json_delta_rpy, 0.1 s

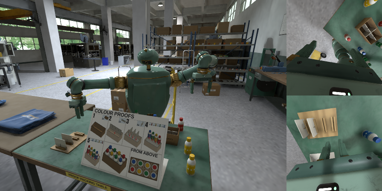R 381 -511 1013, -1 1 -100, -92 39 1, 26. L 447 274 1147, 0 0 -100, 0 -100 0, 110. Base. Camera 1319 -252 1432, -94 16 -31, 17 99 -1

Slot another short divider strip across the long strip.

{"right": {"position": {"x": 10.1, "y": -18.5, "z": -2.5}, "rotation": {"roll": -0.1, "pitch": 0.0, "yaw": -1.8}}}
